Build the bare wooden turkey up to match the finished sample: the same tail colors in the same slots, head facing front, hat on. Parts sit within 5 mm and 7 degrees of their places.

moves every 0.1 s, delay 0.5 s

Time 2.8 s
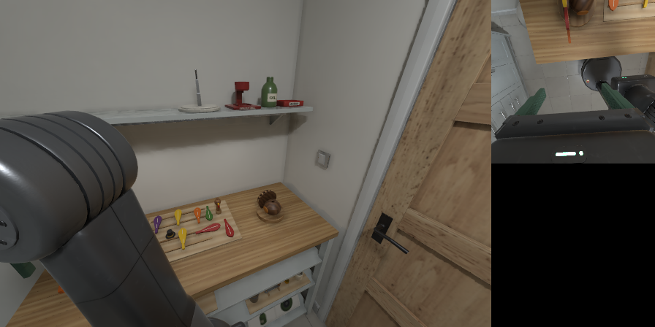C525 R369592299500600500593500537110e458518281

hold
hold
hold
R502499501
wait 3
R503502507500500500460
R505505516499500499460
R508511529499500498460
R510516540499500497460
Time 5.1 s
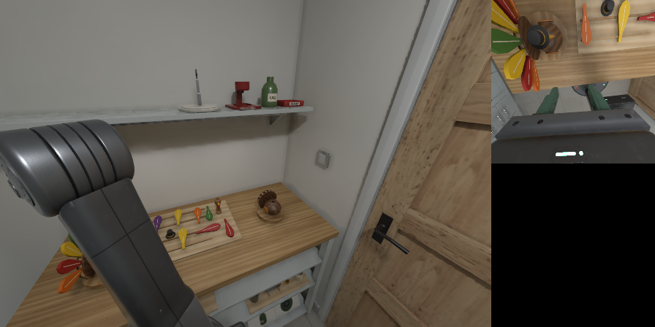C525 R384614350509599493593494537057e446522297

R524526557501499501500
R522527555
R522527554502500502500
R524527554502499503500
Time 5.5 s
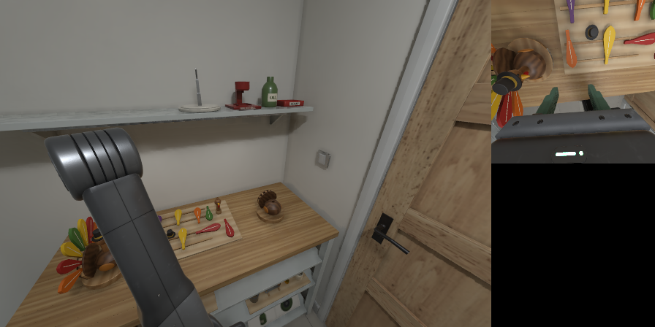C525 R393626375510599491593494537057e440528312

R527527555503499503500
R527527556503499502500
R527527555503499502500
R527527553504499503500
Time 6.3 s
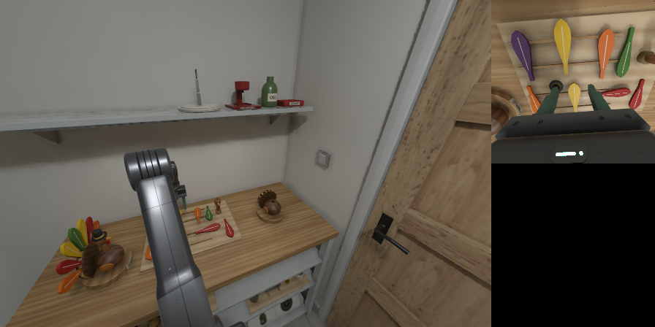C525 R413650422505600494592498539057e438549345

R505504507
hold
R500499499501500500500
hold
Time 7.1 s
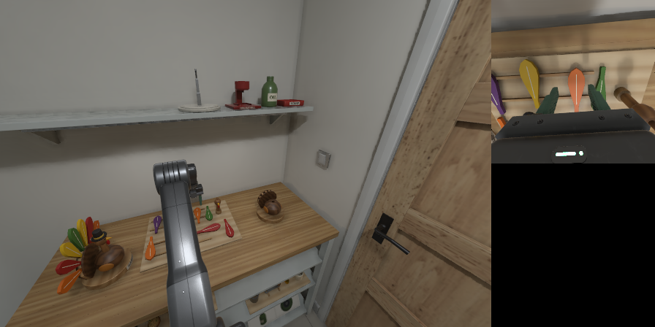C525 R425661444500600500592500540057e443565362

R499499498
hold
hold
hold
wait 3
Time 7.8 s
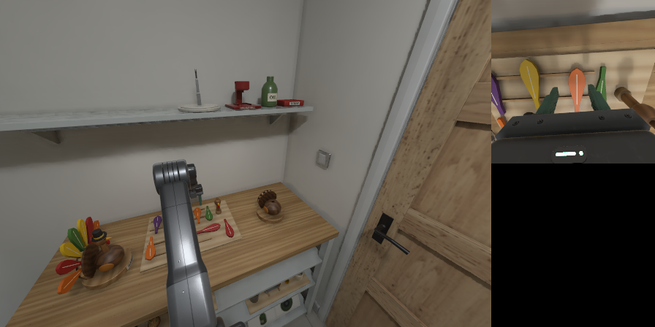C525 R425662444501600500592500540057e443564362

R502503500500502500496
R503509500500503500500
R504516502500503500500
R505520503500503501506
R505520502500503501500
R503517500501503500500
R502512499
R501506499
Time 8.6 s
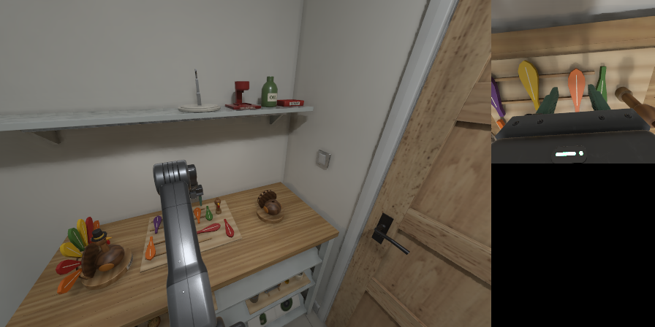C525 R425664444501600500593500537057e443566363

R501502499
hold
R500499499
R500499499500500500483
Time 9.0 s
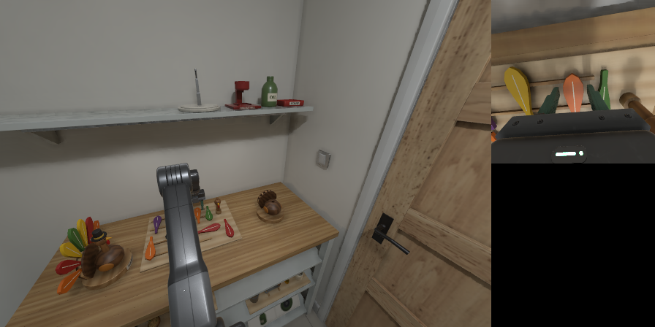C525 R427672445500600500594500534053e443569365

hold
R500499499
hold
hold
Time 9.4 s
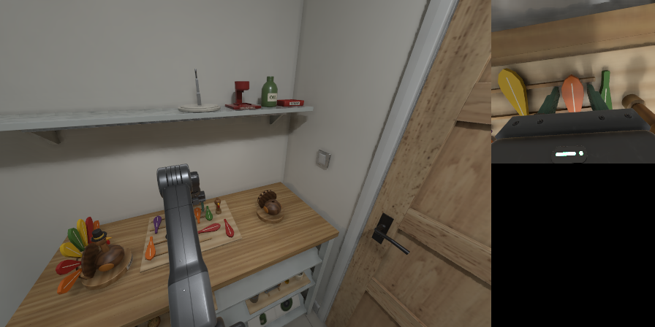C525 R427674445500600500594500533053e443570366

hold
R500499499500500500495
R500497499
R500494499
R500488499
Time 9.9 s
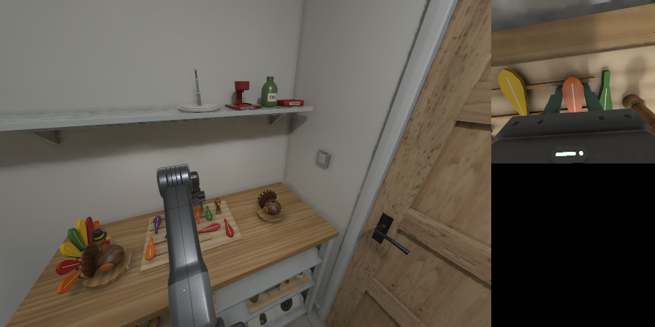C525 R427674445500600500594500533041e443570366

R500483499
R501479500
R501479499
R500483499
R500489499
R500495499
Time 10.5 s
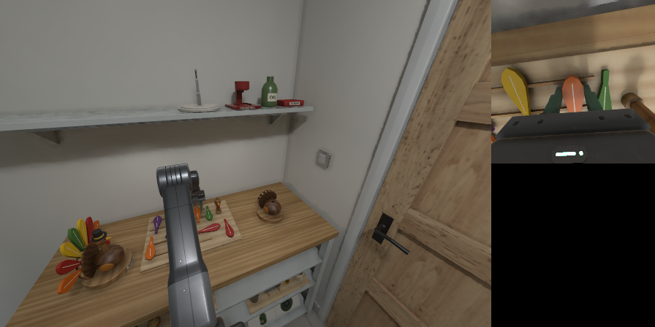C525 R427671445500600500594500533041e443569365

hold
hold
R506494502500502502500
R513488505501505504500
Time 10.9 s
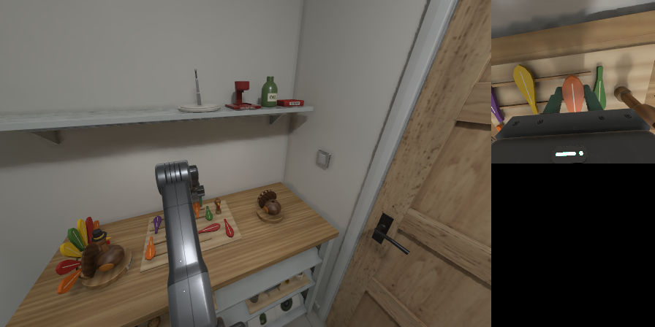C525 R427663445500600500594500533041e444565363

R523478509502509508500
R530469511502513511500
R542461514503518513500
R551458517503521514500
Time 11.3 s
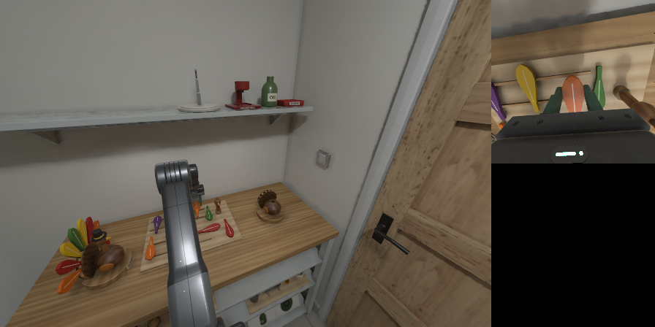C525 R427662445500600500594500533041e444565363

R558462516504521515500
R561468514505521515500
R564474513505521514500
R566479512505521514500
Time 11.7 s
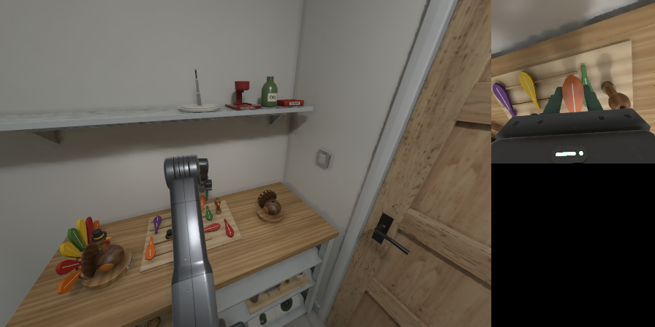C525 R438652450488599504598512518041e452560362

R568486510506521513500
R570490508507521513500
R571493507508521512500
R570495508508521512500
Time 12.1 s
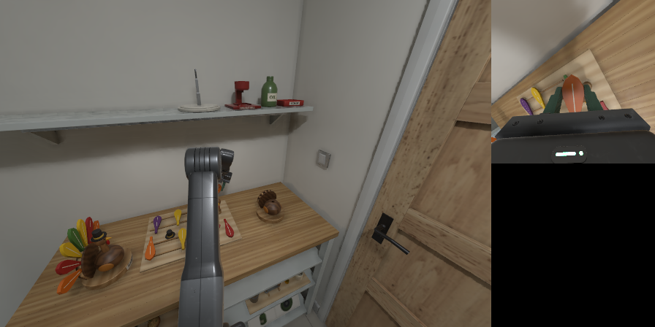C525 R462637457469594517594533489041e470552359

R563495506507519510500
R554495504506517508500
R538494502505512506500
R524495500504508504500
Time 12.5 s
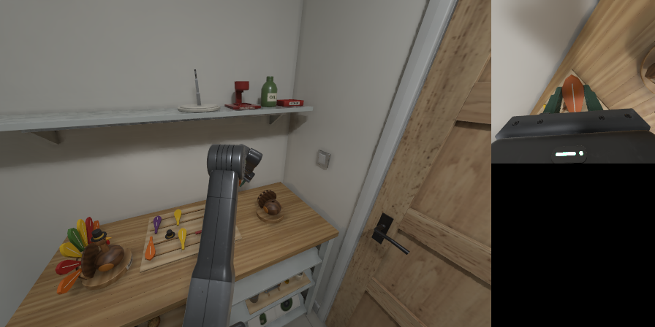C525 R492632462460584536578552465041e488549357

R511497500502504502500
R503498499
hold
hold
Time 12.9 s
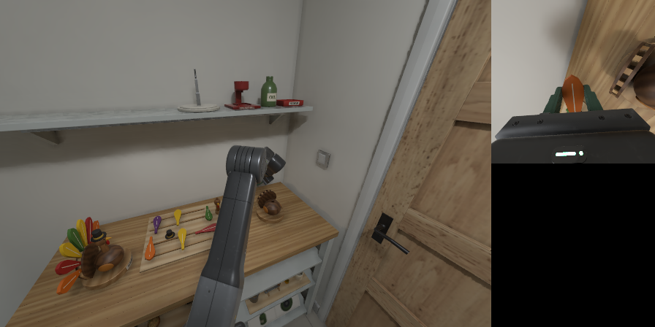C525 R519630464461573556557567452041e503550354

hold
hold
hold
hold
hold
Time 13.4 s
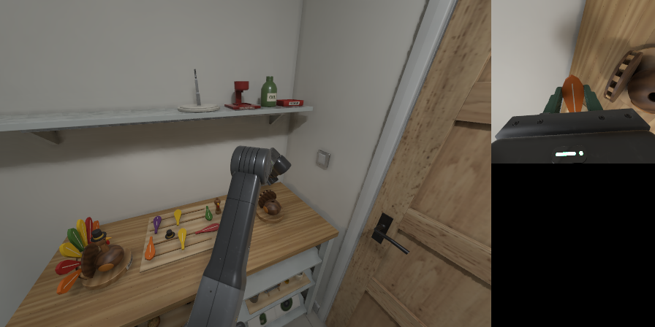C525 R522629465461572558554569451041e505550354

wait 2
R505499501503500501500
R514499504506500503500
R527500508510501505500
R538499512514502507500
R550498515519502508500
R560498516523503508500
R564501515526503507500
R562506513527503506500
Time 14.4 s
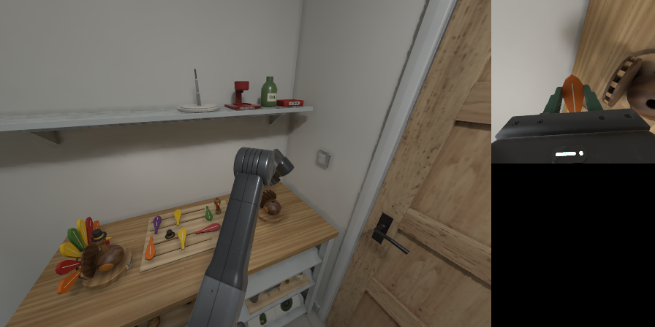C525 R528629467459565564551574457041e510552354

R552514508527503504500
R540520502525502503500
R524521497520502502500
R511519493514501501500
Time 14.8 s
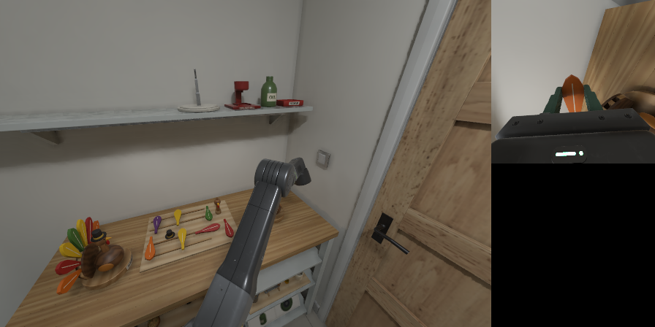C525 R548629473456542579542588477041e522562356

R500511493507500500500
R495505494503500500500
hold
hold
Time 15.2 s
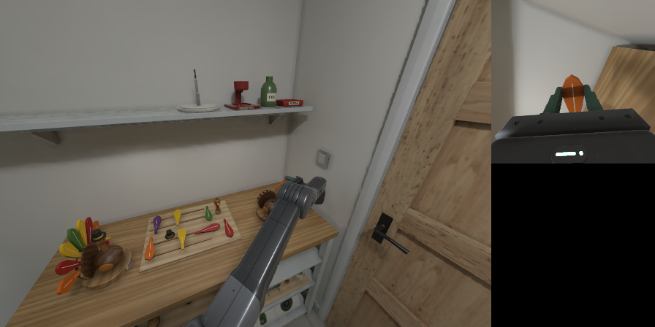C525 R569638476457506590537592511041e542587358

R499499499
hold
hold
hold
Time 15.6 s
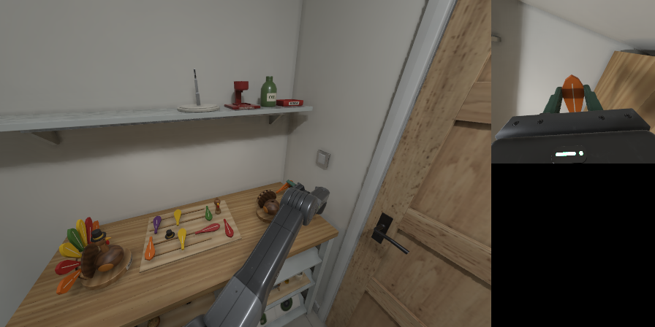C525 R569641474458500591537591517041e544590358

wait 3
R497499498
R495499498
R495500497
R495500497
R495500497
R495500497
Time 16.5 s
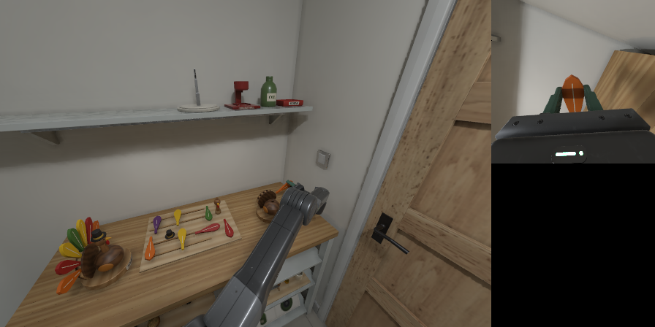C525 R569641474458500591537592517041e544590358

R495500496
R495500496
R495500497
R494501497
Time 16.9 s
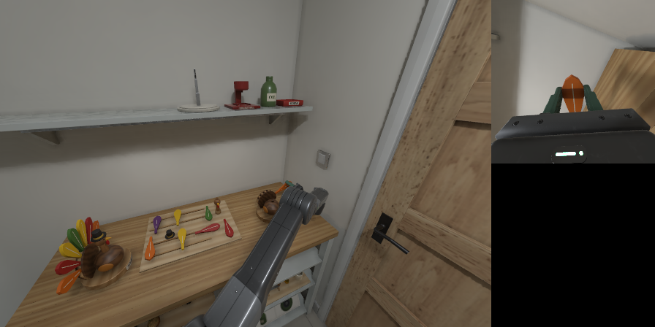C525 R567642474458500591536592517041e543588358

R494500497
R495500496
R495500496
R496500497
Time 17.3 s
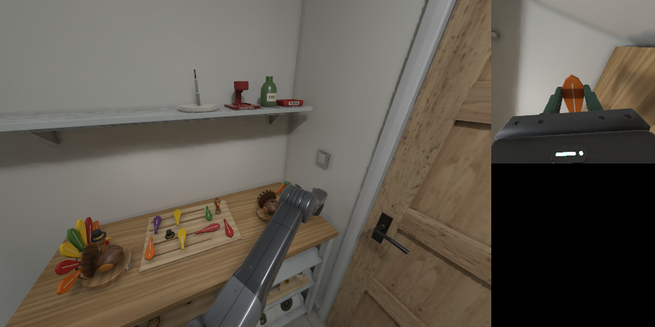C525 R565642473458500591537591517041e543587358

R497500498
R498499498
hold
hold
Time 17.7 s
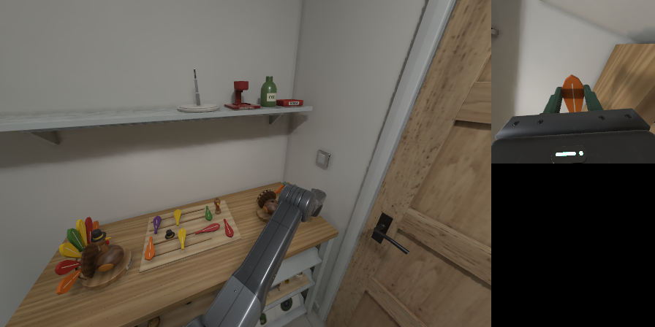C525 R563643472458500591537591517041e542586358

R498499498
R498499497500500500514
R498499498500500500504
hold
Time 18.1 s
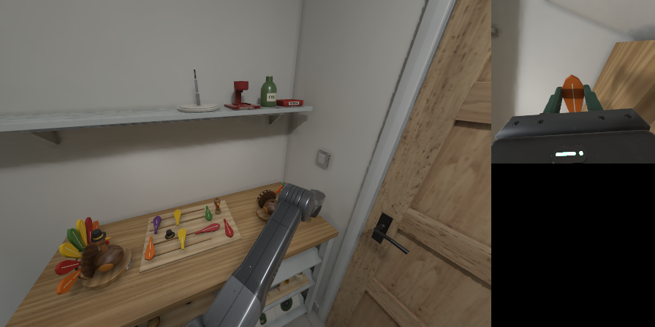C525 R562644471458500591537591517041e542586358

hold
hold
hold
hold
R500498496
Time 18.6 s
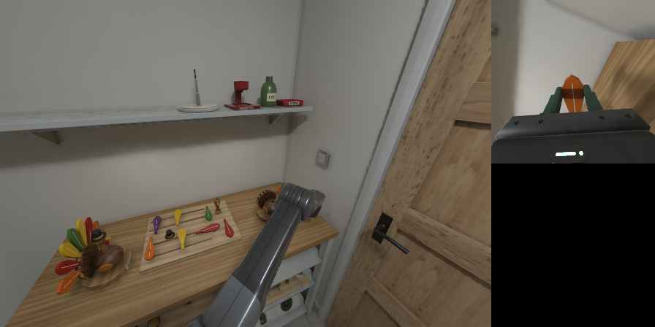C525 R562644471458500591537591517042e542585358

R502498492
R504498488
R503497484498499500500
R496494479494498500500
R486489476490497501500
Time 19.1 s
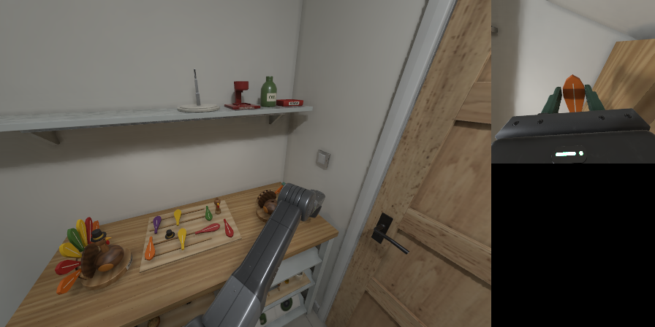C525 R561644471458500591537591517045e542585358

R469486474483495501500
R454486473477492502513
R441487473473491503500
R435491473470491503500
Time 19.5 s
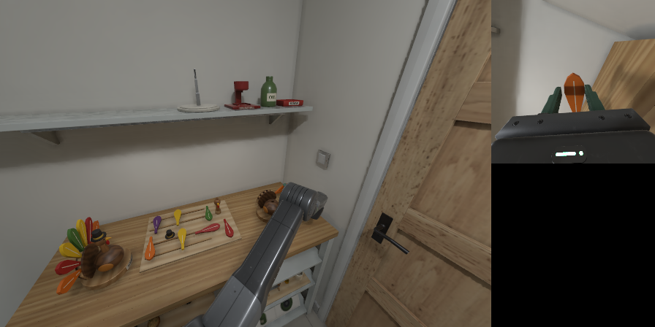C525 R563644467458501591537592516045e543583356

R432498475467492501500
R432506476466493498500
R432515477467495495500
R433522477469497492500
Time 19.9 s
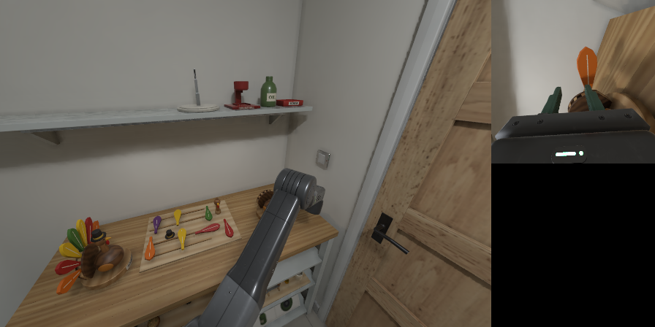C525 R551639457451520585534594497045e535565351

R434525475471500488500
R436525473473501485500
R438524471477502483500
R441524470480503481500
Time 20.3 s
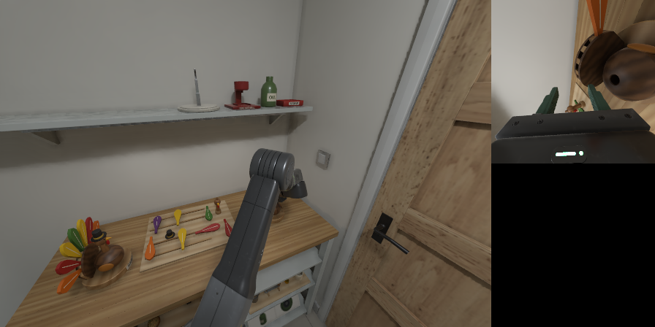C525 R524638446442554562535584459058e516549348

R442522467482505480500
R443519466484506480500
R450515469487508481500
R459511474491509484500
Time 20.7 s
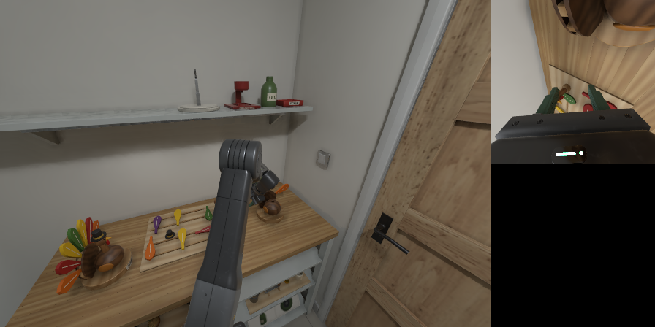C525 R493650435455585528547549427058e490542349

R471507481494507488500
R482503487497505492500
R492501494499503496500
hold
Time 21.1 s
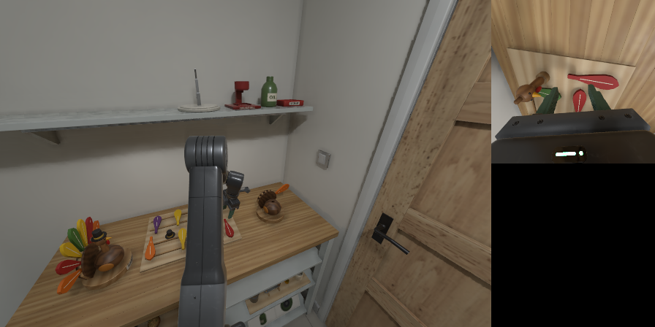C525 R469659421483598507550514415058e469540347

hold
R500499499
hold
hold
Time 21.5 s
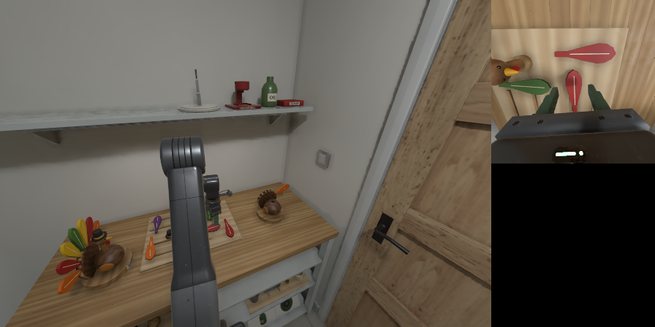C525 R459662415499600500544501410058e461541346

hold
hold
hold
hold
R501500500
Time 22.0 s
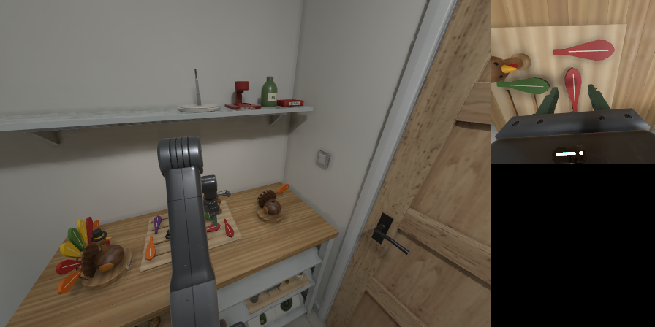C525 R458662414500600500543500410058e460541346

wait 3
R500501498501500501490
R500503498503501502500
R501505497506501503500
R501507497509501505500
R501510497512501506500
R500511498512502506500
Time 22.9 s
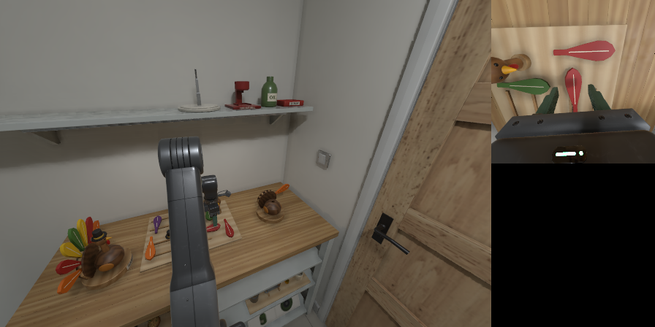C525 R458662415500600500543500410058e461541346

R500512499510502505500
R500512500507501504500
R500512501504500502500
R500510502
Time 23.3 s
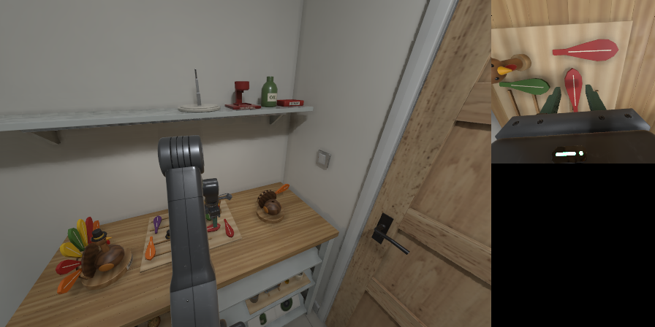C525 R458664414495600508542509410048e462539344

R499507501
R500504500
hold
R500500500500500500489
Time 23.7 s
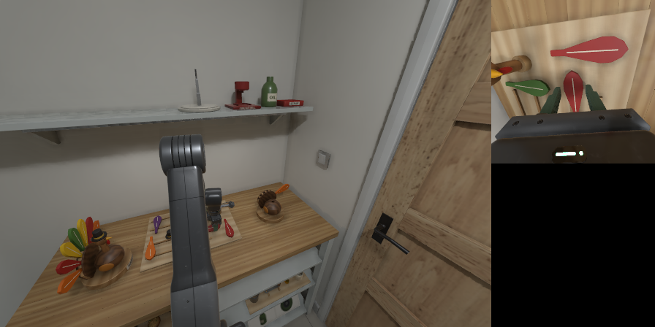C525 R458670414488597523538525411048e463539344

hold
hold
hold
hold
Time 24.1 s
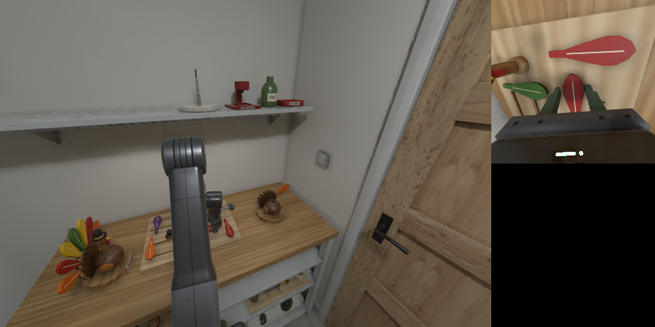C525 R458673415488596524538527412048e462541347

R500500499
hold
R500498499501500500495
R500495499
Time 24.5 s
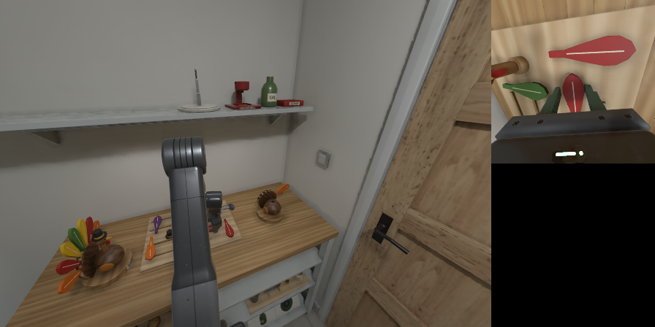C525 R458673415488596523538526411048e462541347

R500489499
R500483499
R500480499
R500479499
R500483499
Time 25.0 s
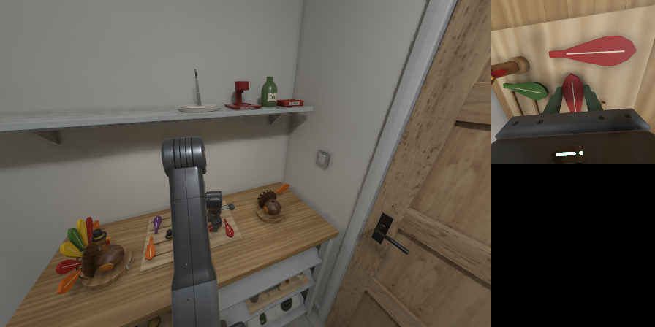C525 R458673415488596524538527412041e462541347

R500488500
hold
R500498499
hold
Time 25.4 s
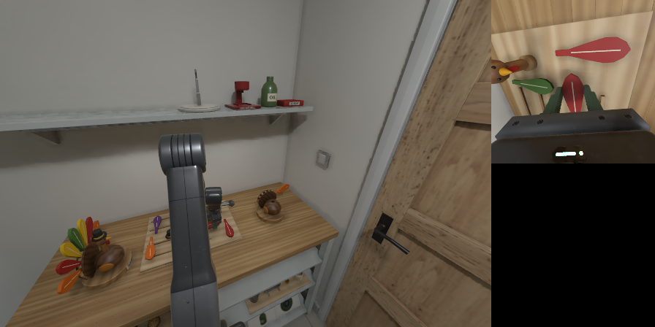C525 R458666415488596524538527412041e463538343

hold
R504497504502500502500
R510494510505499505500
R520490518508497507500
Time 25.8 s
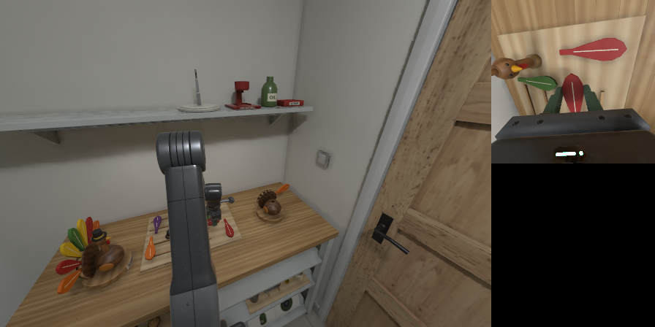C525 R458662415488596524538527412041e464535340

R529485525511495507500
R540482532513491506500
R548479537514487505500
R552478538515484504500
R552476538516483504500
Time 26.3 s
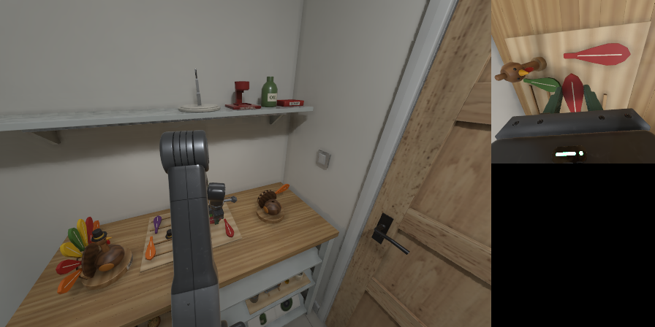C525 R461660418483594529538533414041e466535340

R551475538518483504500
R550474539521485505500
R550473540525490506500
R551473541528496507500
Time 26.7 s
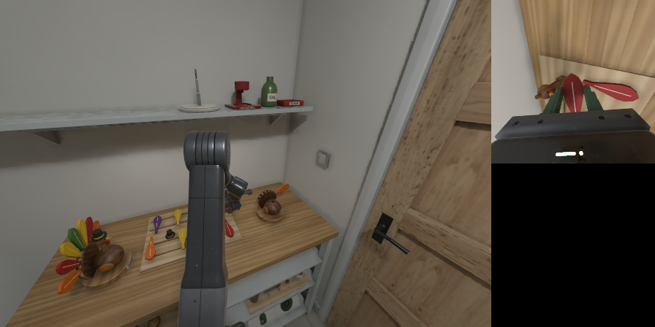C525 R479653432470586542546552428041e479536342

R553472540529502506500
R556471538529507506500
R560474532528511504500
R564479526526512502500
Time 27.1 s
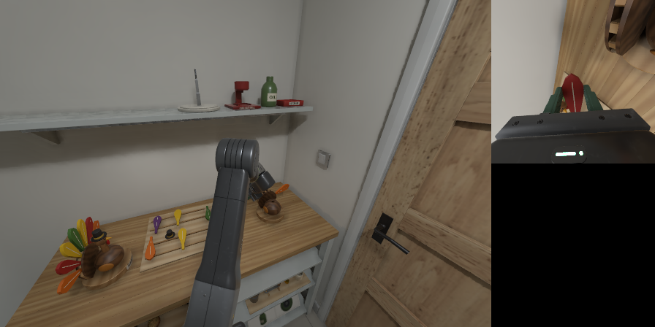C525 R500642449454569555555571457041e496542348

R565484518524510498500
R562488510522506493500
R553493501520501488500
R541498494518498485500
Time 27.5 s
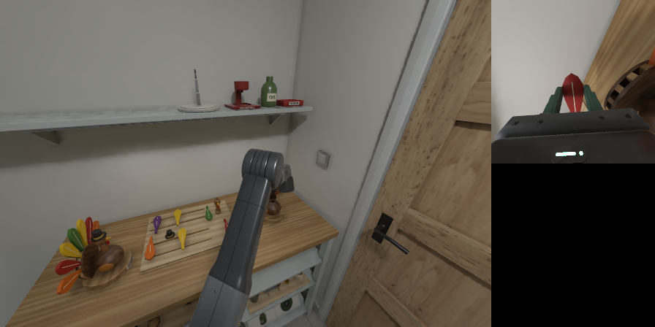C525 R527630468454533582547588491041e517554353

R525503490513496487500
R511505489508496490500
R501505491504497494500
R497504494
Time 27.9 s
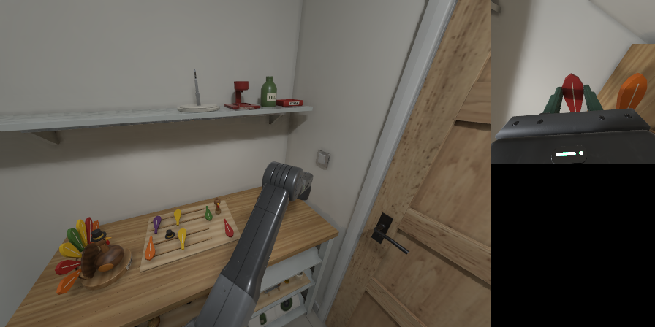C525 R553625473463508592555582515041e531566354

R497502497
hold
hold
hold
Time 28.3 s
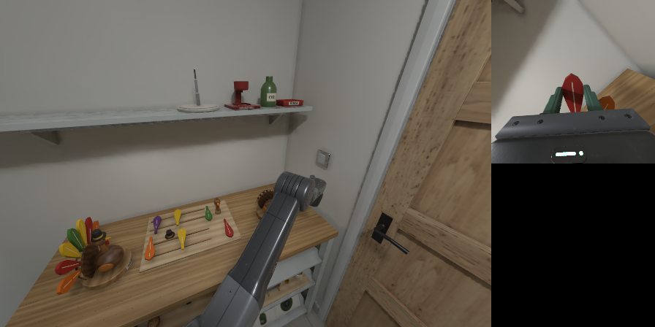C525 R560627470459501591566569529041e537572354

hold
hold
R498498498
hold
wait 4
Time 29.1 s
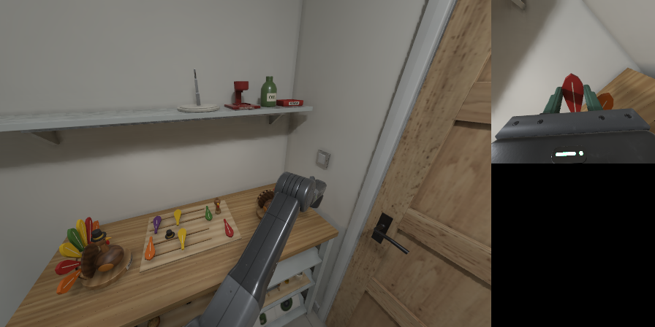C525 R560627469458501591566569529041e538572354

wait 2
R499500499
R498502498
R496503497
R496502496
R496502497
R495503497
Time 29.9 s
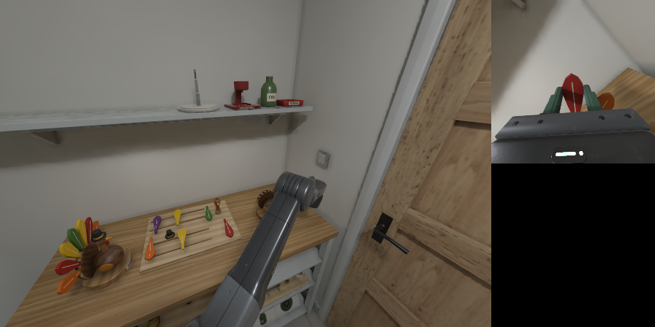C525 R559627469458501591566569529041e537572353

R499499499500500500500
hold
hold
hold
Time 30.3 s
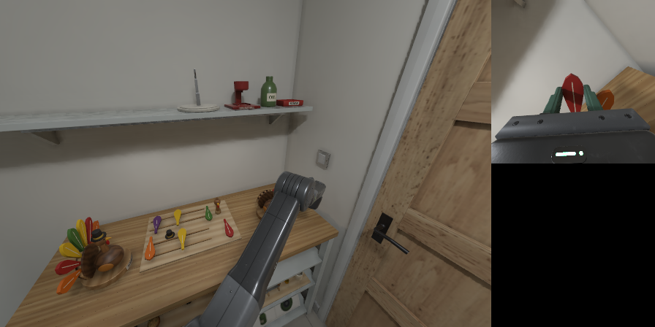C525 R558629468459501591566569529041e537572354

hold
hold
hold
R500499499500499500500
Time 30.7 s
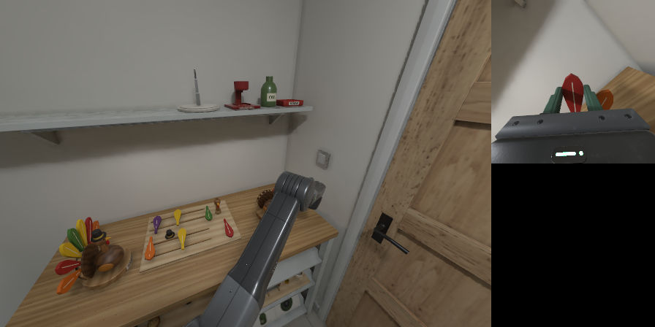C525 R558629468459501591566569529041e537572353

hold
hold
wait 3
R498499498
R497500497
